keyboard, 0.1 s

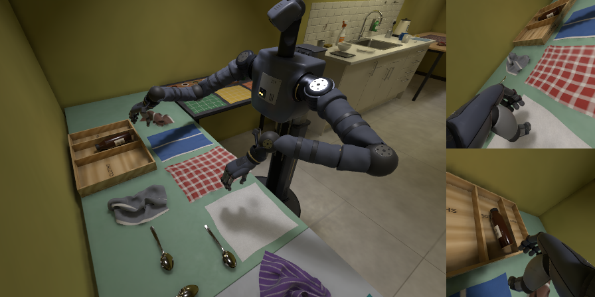R -419 599 986, -9 98 18, -97 -13 22, 59, tips 15 11 124, 21 84 125, 4 86 125, -12 86 122, -28 88 109. L 57 619 589, 0 100 1, 99 0 14, 36, tips 15 -22 124, 21 -72 126, 4 -72 125, -12 -72 122, -28 -75 109. Base. Camera 732, 1 61 79, 100 -2 0

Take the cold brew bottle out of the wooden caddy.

R> a8 f1 k3 e2 j2 z3 thumb 1 -1 0
